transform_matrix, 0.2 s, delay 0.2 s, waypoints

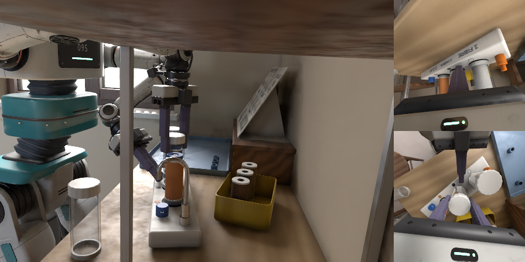R 467 -59 163, 0 0 -100, 47 88 0, 58. L 416 -32 57, 76 -24 -61, 30 95 0, 0. Base. Camera 707 -806 381, -23 95 -21, 97 24 5
right matrix: -0.881 0.473 -0.001 0.467 0.473 0.881 0.000 -0.059 0.001 0.000 -1.000 0.163; gripper: 0.058
left matrix: -0.580 0.300 0.757 0.416 0.179 0.954 -0.241 -0.032 -0.795 -0.005 -0.607 0.057; gripper: 0.000
base: 0.000 0.000 0.000

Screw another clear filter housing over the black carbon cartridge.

right matrix: -0.311 0.950 -0.001 0.469 0.950 0.311 0.001 -0.061 0.002 0.000 -1.000 0.162; gripper: 0.048
left matrix: -0.592 0.296 0.750 0.417 0.180 0.955 -0.235 -0.030 -0.786 -0.004 -0.618 0.053
